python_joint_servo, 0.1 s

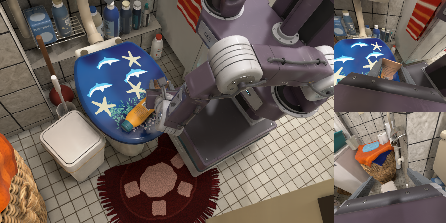R joints 38 -6 143 101 38 54, 443 -286 842, 86 9 -50, 7 -100 -6, 110. L joints -15 65 101 69 58 16, 317 -97 546, -37 -72 -59, -89 45 0, 49. Torso joints 380. Camera 654 297 1361, -33 -32 -89, -86 49 15
right.servo_j([0.661, -0.102, 2.497, 1.769, 0.660, 0.938])
right.gripper.move(0.110)
left.servo_j([-0.267, 1.135, 1.766, 1.208, 1.007, 0.284])
left.gripper.move(0.049)
torso.move(0.380)

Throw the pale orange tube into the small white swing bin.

left.servo_j([-0.266, 1.089, 1.791, 1.194, 1.015, 0.308])
left.gripper.move(0.040)
